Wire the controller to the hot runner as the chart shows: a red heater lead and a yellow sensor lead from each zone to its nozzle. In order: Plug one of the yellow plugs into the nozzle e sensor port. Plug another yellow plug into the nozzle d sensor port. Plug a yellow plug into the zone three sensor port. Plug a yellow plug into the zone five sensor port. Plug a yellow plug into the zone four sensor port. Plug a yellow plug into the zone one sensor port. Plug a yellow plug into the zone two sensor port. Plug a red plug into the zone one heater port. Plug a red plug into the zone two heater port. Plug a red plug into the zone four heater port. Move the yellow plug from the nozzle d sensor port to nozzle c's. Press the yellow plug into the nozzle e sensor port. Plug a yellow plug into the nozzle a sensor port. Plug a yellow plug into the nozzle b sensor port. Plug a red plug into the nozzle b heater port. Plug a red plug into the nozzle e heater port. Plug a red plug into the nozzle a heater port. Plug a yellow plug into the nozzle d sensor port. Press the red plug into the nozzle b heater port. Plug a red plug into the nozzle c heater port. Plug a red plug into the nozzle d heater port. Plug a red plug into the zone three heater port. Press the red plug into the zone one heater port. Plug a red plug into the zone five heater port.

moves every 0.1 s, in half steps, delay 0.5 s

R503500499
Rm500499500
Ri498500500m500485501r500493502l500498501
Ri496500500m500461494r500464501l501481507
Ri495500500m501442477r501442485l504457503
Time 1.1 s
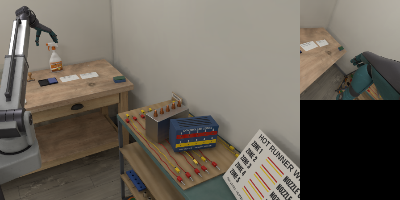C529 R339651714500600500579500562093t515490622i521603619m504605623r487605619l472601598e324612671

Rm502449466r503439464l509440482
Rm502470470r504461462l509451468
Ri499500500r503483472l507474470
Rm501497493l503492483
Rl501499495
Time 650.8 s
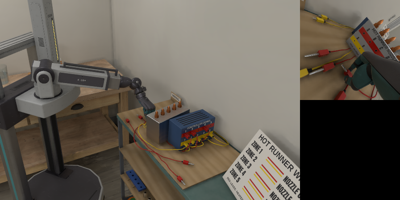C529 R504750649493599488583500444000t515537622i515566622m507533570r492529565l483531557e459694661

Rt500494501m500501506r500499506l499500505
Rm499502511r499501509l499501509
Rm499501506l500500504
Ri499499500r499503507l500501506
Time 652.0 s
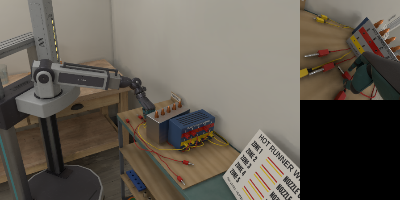C529 R504750649493599488583500444010t515527622i515569623m507534582r492531577l482532569e459694661

R501470488503530492500
R502476489503532492500
R502478487503532492500
R503480485501532491500
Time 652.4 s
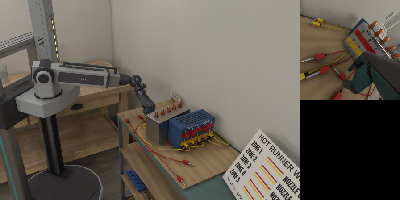C529 R504744648494599492580500439010t515527622i515568623m507535586r492531578l482532570e458690660

R502482482501532491500
R502484482503532492500
R504488483503532492500
R505490482501532491500
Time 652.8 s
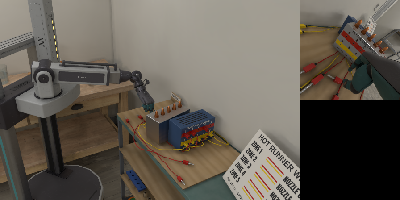C529 R504737646499600496564497423010t515527622i515568623m507536586r492531578l482532570e459685661

R505490482501534491500
R505492482503534492500
R505494482503532492500
R503498481501532491500
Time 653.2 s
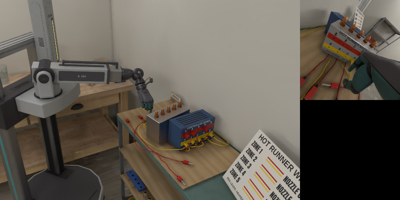C529 R504733643505600497543495410010t515527622i515568623m507536586r492531578l482532570e462682662

R502500482498532492500
R504500483496532492500
R504500483493532493500
R502502482492532494500
